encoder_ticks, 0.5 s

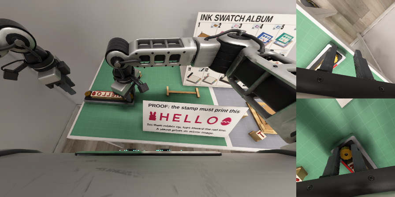R joints 79 2 -90 95 -101 90 31, 343 78 46, 0 0 -100, -88 47 0, 24. L joints 100 76 -107 119 -91 83 -21, 363 328 80, 0 -1 -100, 90 44 0, 36. Torso joints 421. Base. Head 0 59. Camera 108 0 418, 52 0 -86, 0 -100 0
2945,2067,1021,3132,898,3077,2406,24,3189,2915,833,3401,1015,2990,1806,36,421,0,0,2048,2049,2719

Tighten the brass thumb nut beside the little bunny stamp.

2942,2064,1024,3126,896,3080,2462,0,3189,2914,833,3400,1015,2990,1806,36,421,0,0,2048,2049,2718
